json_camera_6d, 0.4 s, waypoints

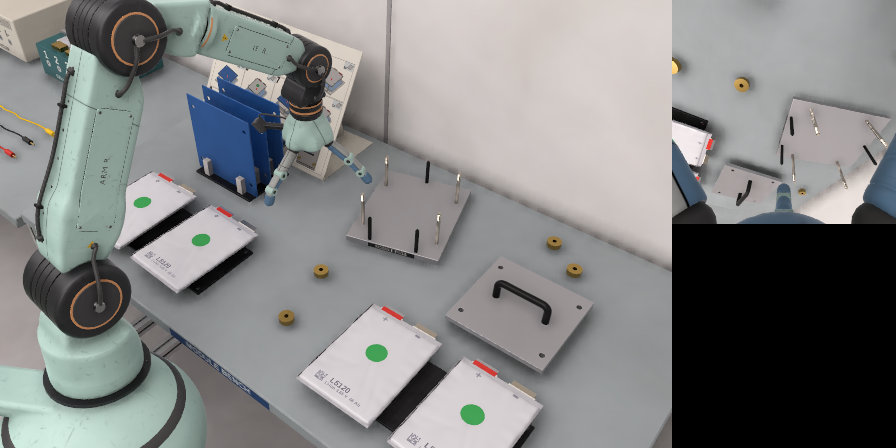R -49 -86 1340, 2 75 66, 65 -51 56, 142, tips 0 -109 127, 96 55 129, -96 55 129. Base. Camera 991, -2 -75 -66
{"arm": {"position": [-0.049, -0.086, 1.340], "rotation": [-0.756, -0.418, 0.504, 0.654, -0.510, 0.558], "gripper": 0.142, "thumb": [0.000, -0.109, 0.127], "index": [0.096, 0.055, 0.129], "middle": [-0.096, 0.055, 0.129]}, "base": [0.000, 0.000, 0.000]}

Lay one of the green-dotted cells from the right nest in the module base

{"arm": {"position": [-0.046, -0.033, 1.284], "rotation": [-0.850, -0.040, 0.525, 0.413, -0.669, 0.618], "gripper": 0.142, "thumb": [0.000, -0.090, 0.141], "index": [0.082, 0.047, 0.139], "middle": [-0.081, 0.047, 0.139]}, "base": [0.000, 0.000, 0.000]}
